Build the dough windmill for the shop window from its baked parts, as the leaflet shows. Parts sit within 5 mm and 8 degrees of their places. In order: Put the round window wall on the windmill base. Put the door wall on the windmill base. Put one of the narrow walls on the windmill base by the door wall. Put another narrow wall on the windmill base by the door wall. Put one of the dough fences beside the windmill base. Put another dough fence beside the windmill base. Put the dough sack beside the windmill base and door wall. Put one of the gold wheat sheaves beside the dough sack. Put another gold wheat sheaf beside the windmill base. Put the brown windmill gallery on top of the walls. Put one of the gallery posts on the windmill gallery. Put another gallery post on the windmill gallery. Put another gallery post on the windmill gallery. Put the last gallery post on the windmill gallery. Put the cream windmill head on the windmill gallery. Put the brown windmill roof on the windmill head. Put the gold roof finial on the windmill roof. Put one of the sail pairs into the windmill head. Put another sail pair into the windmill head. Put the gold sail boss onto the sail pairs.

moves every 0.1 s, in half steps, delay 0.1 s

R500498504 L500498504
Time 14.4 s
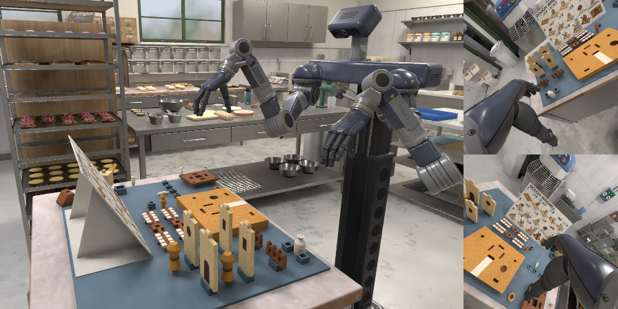C516 R486552553500600500416500446096t515488623i521606624m504606625r487607622l472604602e545565570 L577574490500600500584500555096t515512623i521394624m504394625r487393622l472396602e644580479

R502494504 L500492504
R502480504e500482500 L502478502e498480500
R500464502e500464500 L502464502e500464500
R502452504e498454500 L502454504e498456498
R502454504e498456500 L502452506e494456496
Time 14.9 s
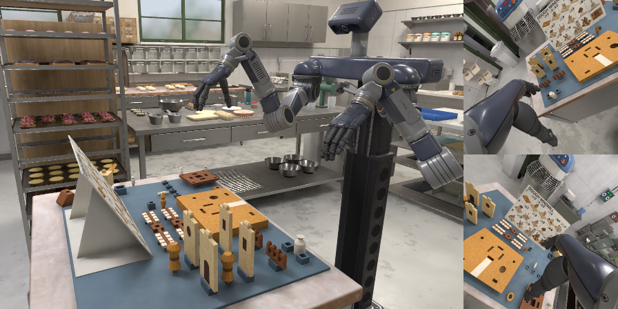C516 R486546553500600500416500446096t515488623i521606624m504606625r487607622l472604602e545561570 L577568490500600500584500555096t515512623i521394624m504394625r487393622l472396602e643576478

R500460504e498460500 L500458504e498460500
R500474504e502472502 L500474502e506472506
L500490502e506490506
hold
hold
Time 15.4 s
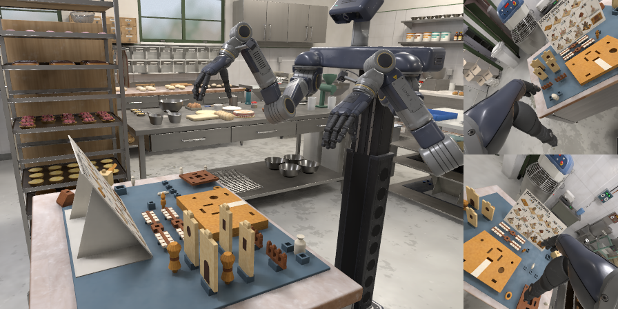C516 R486539553500600500416501446096t515488623i521606624m504606625r487607622l472604602e545552570 L577561491500600500584500555096t515512623i521394624m504394625r487393622l472396602e644567479

hold
hold
B502500499
B509501497
B520502493
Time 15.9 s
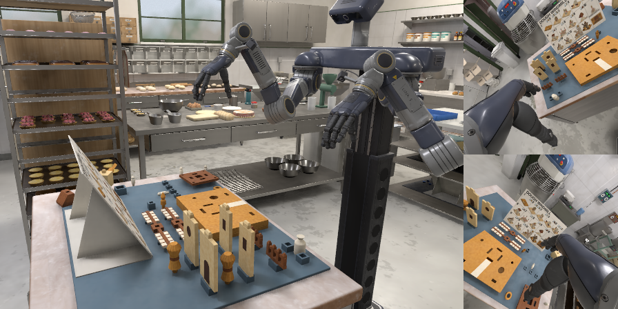C516 R486539553500600500416500446096t515488623i521606624m504606625r487607622l472604602e545553570 L577561490500600500584500554096t515512623i521394624m504394625r487393622l472396602e643567478

R494502498 B531503488
B540503485
B545503483
B546503482
B544503483
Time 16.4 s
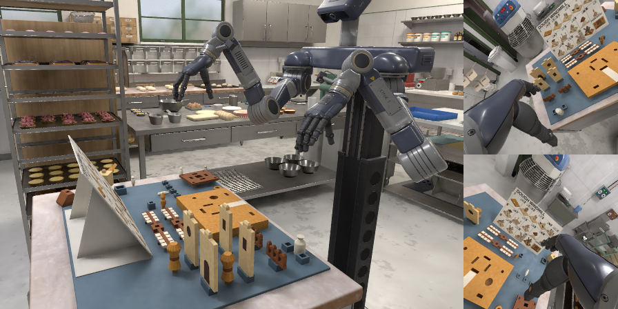C516 R467539548500600501413501450096t515488623i521606624m504606625r487607622l472604602e529552563 L554561480500600501587500550096t515512623i521394624m504394625r487393622l472396602e624567467

B539503486
B530503489
L508496506 B519502492
hold
hold
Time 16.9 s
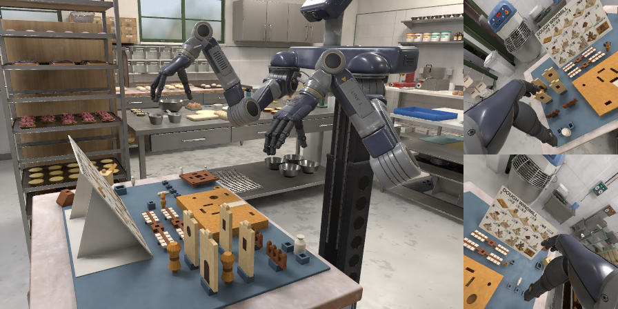C516 R451539545501600500411501454096t515488623i521606624m504606625r487607622l472604602e513552556 L536561474500600500589499546096t515512623i521394624m504394625r487393622l472396602e602567456

hold
hold
hold
hold
hold
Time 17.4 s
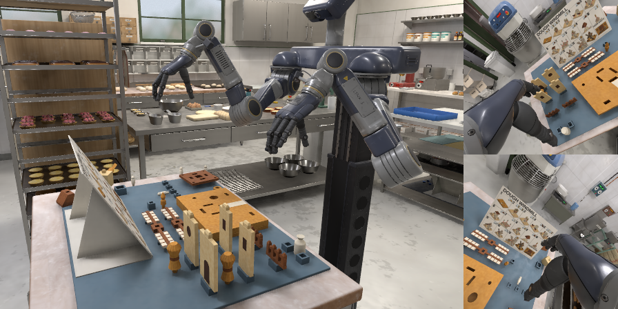C516 R453539546500600500411500454096t515488623i521606624m504606625r487607622l472604602e513552556 L537561475500600500589500546096t515512623i521394624m504394625r487393622l472396602e602567456

hold
hold
hold
Lr500502500
L498500502i501500500m501500500r500520501l501508504
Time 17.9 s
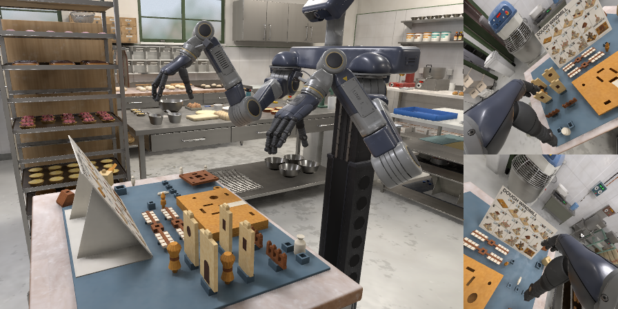C516 R453539545500600500411500454096t515488623i521606624m504606625r487607622l472604602e513552556 L537561474500600500589500546096t515512623i521394624m504394625r487393622l472396602e602567456

Li502500500r501552487l503537506
R500500504 Li502500500m502500500r502562457l507561486
Lr502541448l506552460
Lr502513462l504525456
Lr501501488l500503475
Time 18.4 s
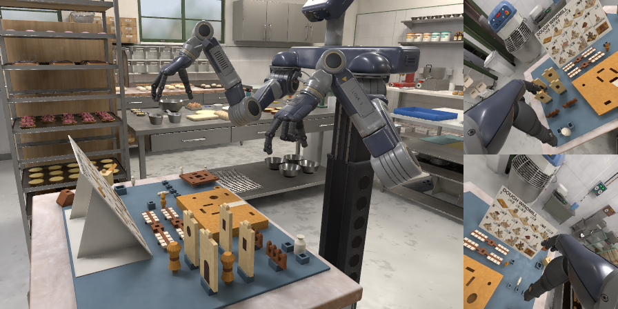C516 R452539545500600500411500454096t515488623i521606624m504606625r487607622l472604602e513552556 L537561474500600500589500546096t515512623i523394624m506394625r490460575l479461578e602567456

Lr500500498l501500492
Lr500500497l500500495
Rr500499500 Ll500500496
Ri501500500m501500500r500480501l501492504 Lr500500498
Ri502500500m502500500r501448487l503463506 Lr500500499
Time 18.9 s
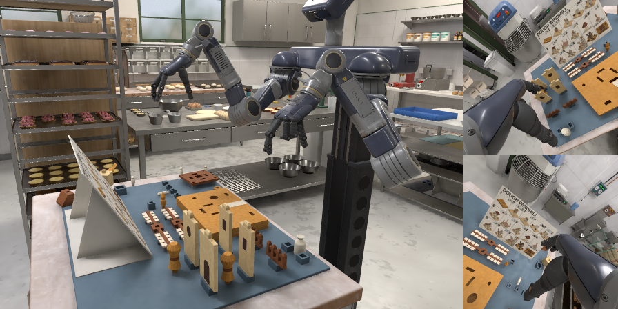C516 R452539545500600500411500454096t515488623i521606624m504606625r487605622l472604602e513553556 L537561474500600500589500546096t515512623i523394624m506394625r490460567l478461560e602567456

Ri502500500r502438457l507439486
Rr502459447l506448460
Rl504475456
Rr501499488l501496474
Rr501500498
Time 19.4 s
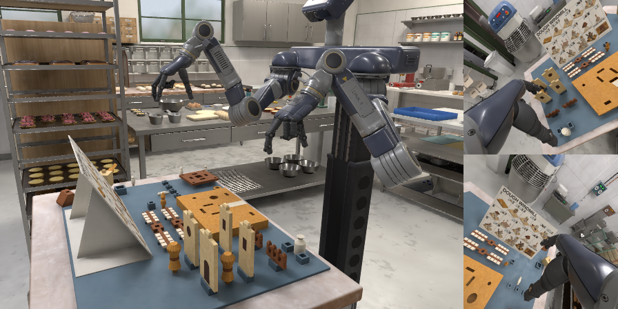C516 R452539545500600500411500454096t515488623i523606624m506606625r490540570l479538567e513553556 L537561474500600500589500546096t515512623i523394624m506394625r490460566l478461560e602567456

R502502504r500500498 L498500502t500496501i500507501m500504500
R508520508498496502500l500500498e516518494 L482508496t500488501i500515501m500512500e504494498
R516544514496492504500r500500498e536534488 L462518488i501514501m500512500e510484492
R524564520494488508500r500500498l500500498e554548486 L444526480t500487500i501511500m500512500e514470486
R530578524492486508500e558564498 L430532476t500488500i500511500m500512500e508460482
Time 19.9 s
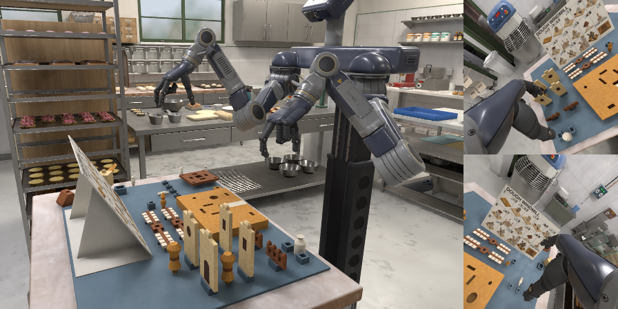C516 R454546547498600498413497450096t515488623i523606624m506606625r490540567l479539561e517556555 L531564472500600500589499546078t515501624i524409626m506406625r490460566l478461560e603566455

R532586526492484508500l500500499e552578516 L422536474t500487500i500511500m500512500e488474488
R530590526494484510500e550584530 L418538474t500487500i500511500m500512500e468494498
R530590526492484510500r500501500e554584538 L418538472t500489500i500512500m500512500
R530590526492484508500e556580546 L418538472t500490500i500513500m500512500e450516510
R532590526492484508500e560578556 L418538472t500491500i500506500m500512500
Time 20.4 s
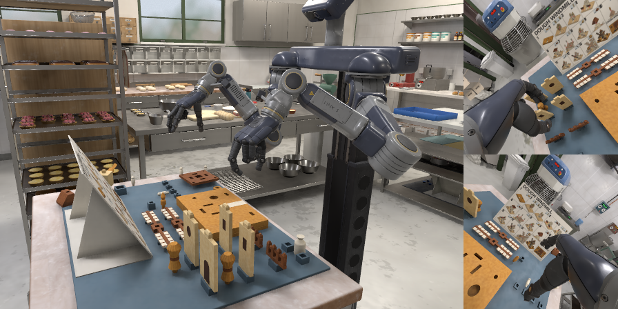C516 R462570553490599490423486438096t515488623i523606624m506606625r490540566l479539560e532577560 L509574464501600501589499546041t515482624i524428626m506425625r490460566l478461560e598560453

R534590526492482508500e562582576 L418538472t500491500i500505500m500505500
R532590526492482510500e564580592 L420536472t500497500m500504500
R532590526492484508500 L420536472t500497500
R532586526492484508500 L422536474t500496499i500503499m500504499r500499499l500500499
R528580524492486508500 L428532476t500498500i500500499m500501500r500499500l501500500
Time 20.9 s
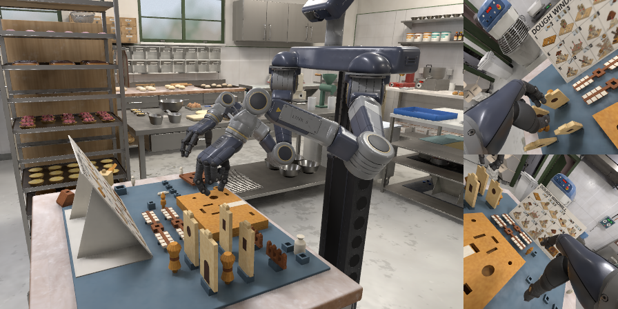C516 R471595559484597481435475428096t515488623i523606624m506606625r490540566l479539560e550599582 L487585455501600501589499546024t515473624i524435626m506434625r490460566l478461560e584561456

R522566520494488506500 L442526482498498502500
R518548516496492504500 L458518488i500499500
R512524510496496502500 L478508494
R506508504 L494502498
hold
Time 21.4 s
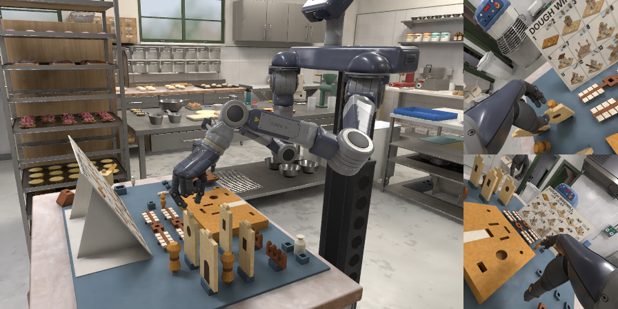C516 R475608562481595475442469425096t515488623i523606624m506606625r490540566l479539560e559606619 L475590451501600500588499547022t515472624i524435625m506435625r490459566l479461560e574560459

hold
hold
hold
R502500504 L502496506
R504500506
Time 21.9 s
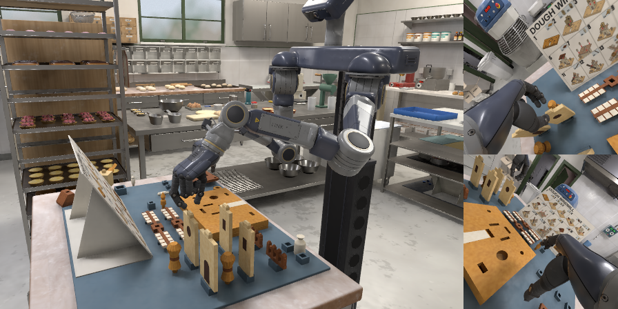C516 R475608562481595475442469425096t515488623i523606624m506606625r490540566l479539560e559606619 L475591451500600500588500547022t515472624i524435625m506435625r490459566l479461560e574560459

hold
hold
L502498502
hold
L502510502
L504530500500502500500
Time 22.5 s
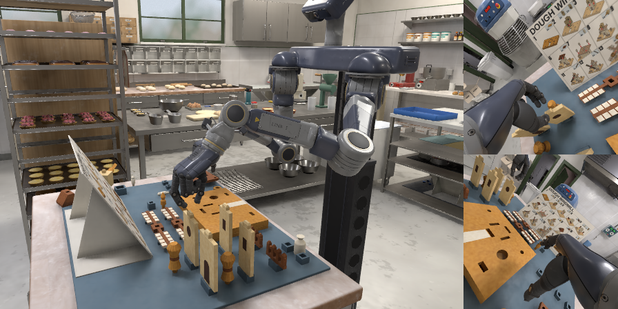C516 R475608562481595475442469425096t515488623i523606624m506606625r490540566l479539560e559606621 L475591451500600500588500547022t515472624i524435625m506435625r490459566l479461560e574560459

L504548500e510518504
L504552500
L502548502
L502536502
L502522504
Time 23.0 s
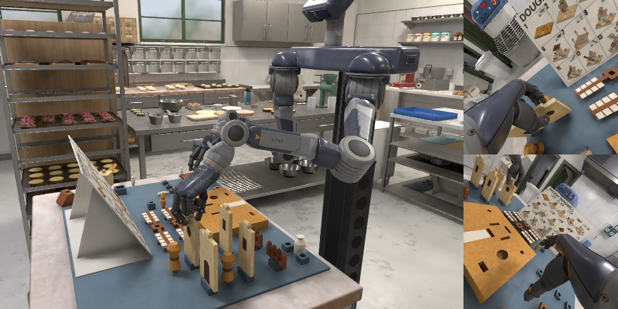C516 R475608562481595475442469425096t515488623i523606624m506606625r490540566l479539560e559607620 L475603451500600500589500546022t515472624i524435625m506435625r490459566l479461560e576565461

L502508502
hold
hold
Lt500495500i500503501m500504500
Lm500505500
Lt500495500i500505500m500505500
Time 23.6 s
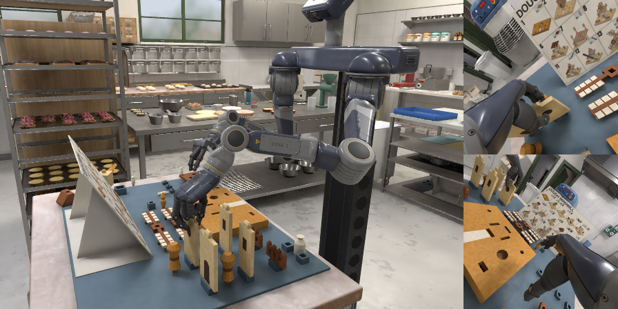C516 R475608562481595475442469425096t515488623i523606624m506606625r490540566l479539560e559607620 L475605451500600500589500546018t515470624i524436626m506437626r490459566l479461560e576567461

Lt500495500i500507500m500505500
Lt500496500i500506500m500505500
Lt500495500i500506500m500506500
Lt500498499i500503499m500501499
Lt500493497i499503498m500502498r500500499l500500499
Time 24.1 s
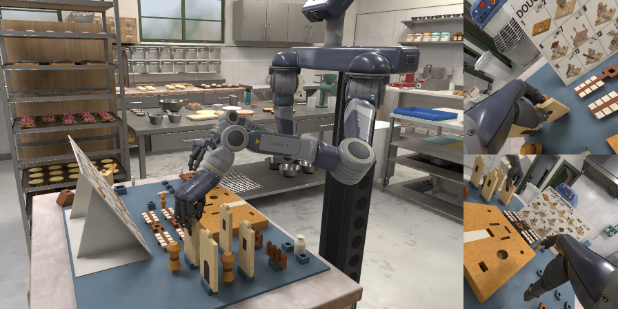C516 R475608562481595475442469425096t515488623i523606624m506606625r490540566l479539560e559607620 L475605451500600500589500546007t515466625i524443626m506443626r490459566l479461560e576567461

L502496502t501489496i499505498m500503497r500500497l500500497
L502478502t501489496m500505498
L502458502t501490497i499505498r500500497l501500497
L502446504r500500497l501500497
L502446512r500500497
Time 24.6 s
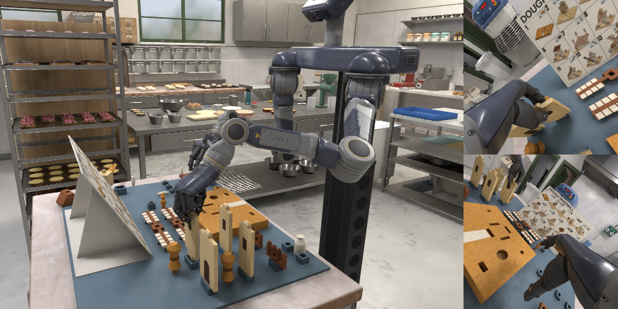C516 R475608562481595475442469425096t515488623i523606624m506606625r490540566l479539560e559607620 L475600451500600500589500546006t515464624i524444625m507443625r490460562l479461556e576565461

L502458542r500500497l500500498e490482496
L504474572r500500497l500500498e490492502
L506488590e486504510
L505496598r499499498l500499498e480510514
L505500602e476508516
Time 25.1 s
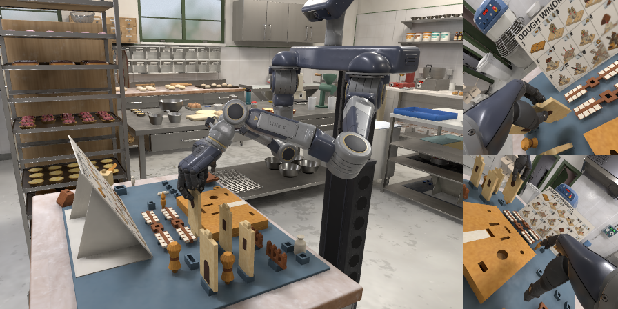C516 R475608562481595475442469425096t515488623i523606624m506606625r490540566l479539560e559606621 L476592467500600500589500546006t515464624i524444625m507443625r491460558l479461553e574563461

L505500600
L505498600r500499499l500499499
L505500600
L505500600e460502528
L505500600t502490497r500499499l500499500e458498530
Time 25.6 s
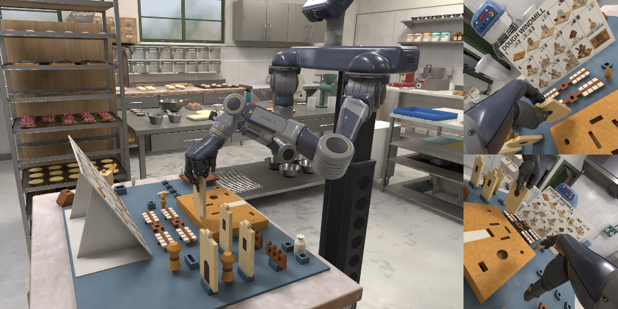C516 R475608562481595475442469425096t515488623i523606624m506606625r490540566l479539560e559606621 L477592494500600500589500546006t515464624i524444625m507443625r490458557l478459551e566565466

L506500594e458498532
L506502584e462500534
L504512558e476504526
L502522534
L502518514
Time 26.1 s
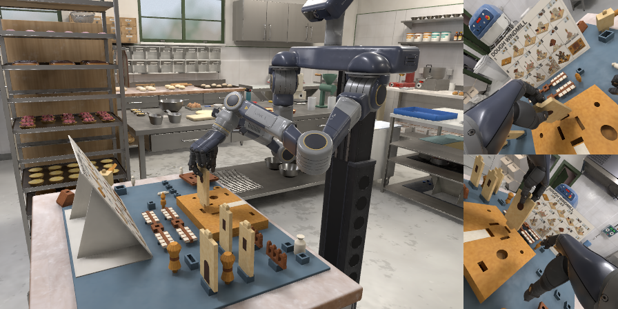C516 R475608563481595475442469425096t515488623i523606624m506606625r490540566l479539560e559606621 L478595516500600500589500546006t516464624i524443625m507443625r490458556l478458551e556566475

hold
hold
hold
hold
hold
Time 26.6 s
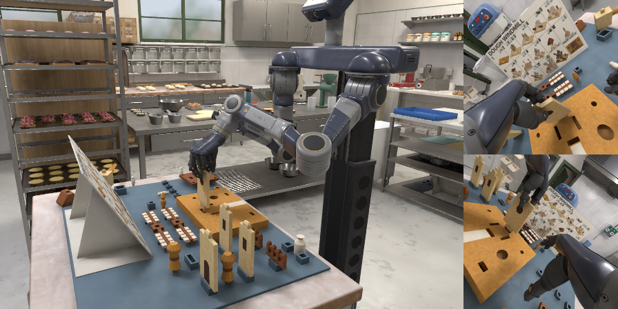C516 R475608562481595475442469425096t515488623i523606624m506606625r490540566l479539560e559606621 L478596516500600500589500546006t516464624i524443625m507443625r490458556l478458551e556567476

L504498500
L504498498
hold
hold
hold
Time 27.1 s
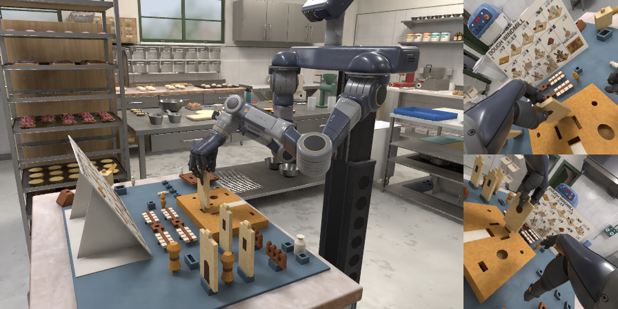C516 R475608563481595475442469425096t515488623i523606624m506606625r490540566l479539560e559606621 L478596516500600500589500546006t516464624i524443625m507443625r490458556l478458551e556567475

L502500500498498500500
L500500498496498500500
L500500498494498502500
L500502498
L502506498498500500500
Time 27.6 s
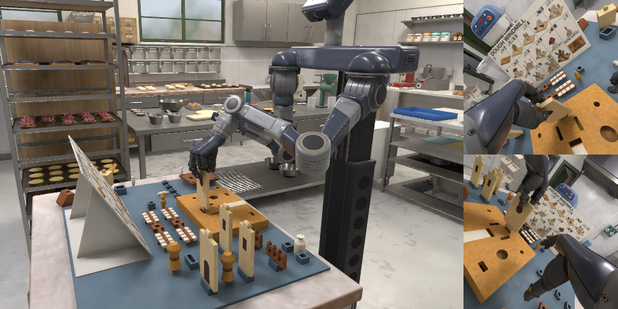C516 R475608563481595475442469425096t515488623i523606624m506606625r490540566l479539560e559606621 L477597516500600497588502547006t516464624i524443625m507443625r490458556l478458551e555567476

L502512500
L502514500
L502516500
L502518500
L504516500
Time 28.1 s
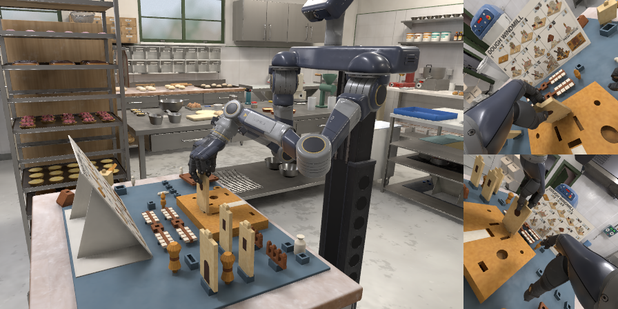C516 R475608563481595475442469425096t515488623i523606624m506606625r490540566l479539560e559606621 L477601515500600496588502547006t516464624i524443625m507443625r490458556l478458551e556568476

L504508500
hold
Li499505499m499506497r500499500
hold
R500500500 L502502500t501493498i499504499m500504498
R488500506502494500500 Lt500498499i500501499m500501499
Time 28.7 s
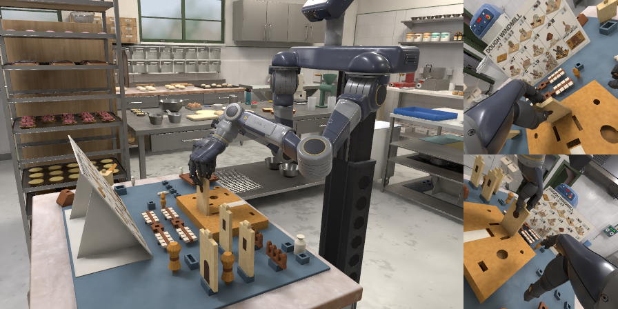C516 R475608563481595475442469425096t515488623i523606624m506606625r490540566l479539560e559606621 L477603516500600496588502547005t516464624i524443626m506443625r490457556l478458551e557569477

R474500510502486500500 Lt500501500i500499499m500499500r500501500
R462500512500478500500 Lt500502500i500498500m500498500
R450498516500474500500 L502500500t500503500i500496500m500496500
R442496520500472502500 L502480502t500504500i500495500m500495500
R442496524500472502500 L502456504t500505500i500494500m500493500r500502503l500502503e486476496
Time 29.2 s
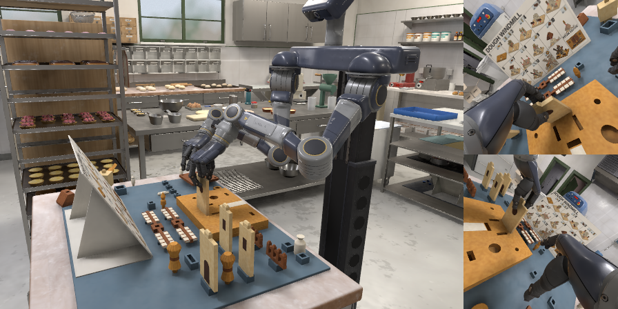C516 R465608565486595472456469416096t515488623i523606624m506606625r490540566l479539560e549602590 L478603515500600497588501547012t515467624i524440625m506440625r490458556l478458551e557570477

R452498522500476500500 L504440494r500502506l500501503e486468488
R464498516500482500500 L506436476m500498500l500501503
R480498510502490502500 L510448444
L514466414r500500502l501502504
R502498500500500500500 L517478398502500500500i499499500r500500502e552494454
